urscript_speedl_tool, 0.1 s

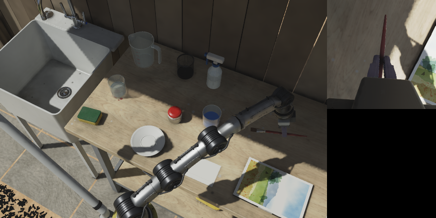R 426 1187 666, 25 97 -4, -17 0 -99, 8. Camera 1293, -4 83 56, 100 5 0

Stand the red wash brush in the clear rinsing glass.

speedl(in_tool([-0.012, -0.012, -0.033, 0.06, 0.07, -0.08]), a=5)
rq_move(236)
